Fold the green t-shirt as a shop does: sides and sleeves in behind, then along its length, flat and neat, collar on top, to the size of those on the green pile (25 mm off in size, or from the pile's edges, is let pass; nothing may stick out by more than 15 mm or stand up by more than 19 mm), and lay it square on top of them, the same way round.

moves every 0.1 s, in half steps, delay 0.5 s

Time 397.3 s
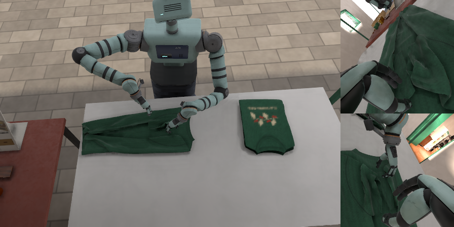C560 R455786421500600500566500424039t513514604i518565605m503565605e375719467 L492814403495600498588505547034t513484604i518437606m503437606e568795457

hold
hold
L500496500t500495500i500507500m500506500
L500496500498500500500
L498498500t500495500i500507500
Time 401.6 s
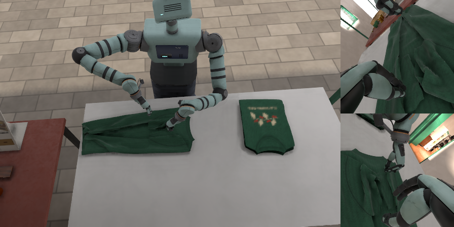C560 R455786421500600500566500424039t513514604i518565605m503565605e375719467 L490806401500600499588500548000t512463605i518457606m503460605e565791451

Lt502490496i498509496
Lt502492497i498507497m501502499
Lt502493497
L500496502t503492497i499508497
Lt503490496i499509496m500503498
Lt502489495i499510496m500503498
Lt502490496
Lt503489495i499510496
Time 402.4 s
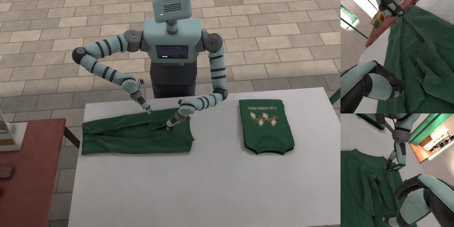C560 R455786421500600500566500424039t513514604i518565605m503565605e375719467 L490805401500600500588500548000t511460604i518457605m503460605e565790450

Lt503488495
Lt503489495
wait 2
Lt503488495i498510496
Lm501504498
Lt503489496m501503498
Lt502494498i499506497m500502499
Lt502494498i500506498
Lt502494498m500501499
Lt503491497i499509497m500503499
Lt502496499i499505498m500501500
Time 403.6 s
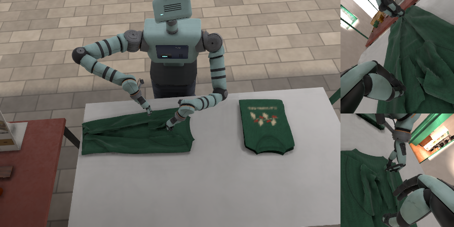C560 R455786421500600500566500424039t513514604i518565605m503565605e375719467 L490805401500600500588500548000t511460603i517458605m504460605e565790450

Lt502499500i499503499m500501500
Lm501500500
Lt502496498i499505498m501501499
Lt501498499i499504498m500500499
Lt502496498i499505498m500501499
Lt502488495i498511496m500504498
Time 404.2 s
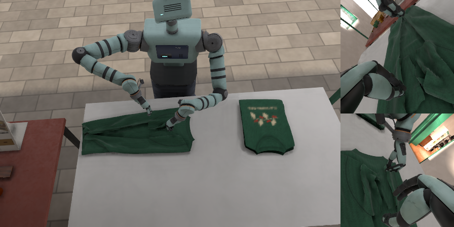C560 R455786421500600500566500424039t513514604i518565605m503565605e375719467 L490805401500600500588500548000t511460604i518458606m503459605e565790450

Lt503484493i498513494m501505497
hold
Lt503489495i500511495m501504498
Lt504487495i501512496
L502498502t503490495i500511496m500503498
L504502504t502503500i499498500m499494500
L504506506t500520502i499485501m500485501
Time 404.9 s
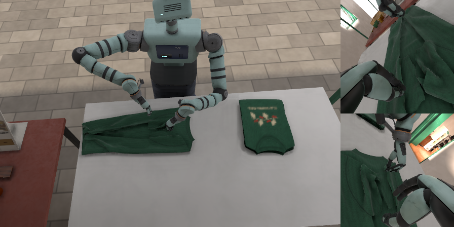C560 R455786421500600500566500424039t513514604i518565605m503565605e375719467 L490805401500600500588500548000t511460603i517457606m503459605e565790450

L502512506t502522502i501479501m500482501
L502518506t502523501i501482500m500486500
L502518504500502498500i499487499m500489500
L504518504
L502520504t500503500
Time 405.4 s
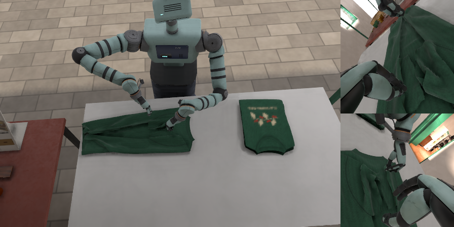C560 R455786421500600500566500424039t513514604i518565605m503565605e375719467 L491805401500600500588500548000t511459603i518459605m503458605e565790450

L502520506
L502518506500500498500
L502516504
L502514502
L502510502
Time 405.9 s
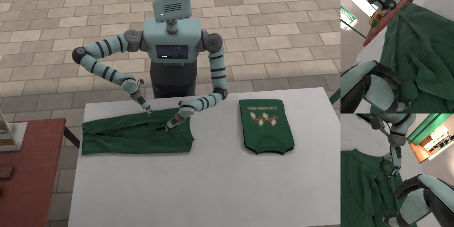C560 R455786421500600500566500424039t513514604i518565605m503565605e375719467 L491811402501600500588499547033t513484604i518438606m503438605e566792453

L502508502
L500504502
hold
hold
hold
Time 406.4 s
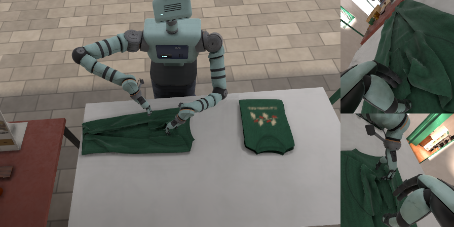C560 R455786421500600500566500424039t513514604i518565605m503565605e375719467 L491816402502600501588498547036t513485604i518437605m503436605e566794455

Li500499500
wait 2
L500500502498500502500t500495500i500504500m500505500
L500500500498500506500
L500500500498500506500i500505500m500505500
L500500500498498506500t500496500i500505500m500505500
L498500500t500496500i500505500m500505500
Li500505500m500505500
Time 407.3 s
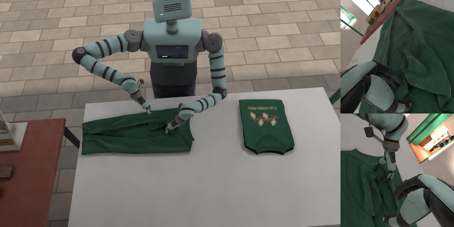C560 R455786421500600500566500424039t513514604i518565605m503565605e375719467 L491818402502600500588498547036t513485604i518437605m503437605e566795455

L498500500t500496500i500505500m500505500
Lt500496500i500505500m500505500
L500500500t500495500i500505500m500505500
L500500500t500495500i500505500m500505500
L498500500t500495500i500506500m500505500
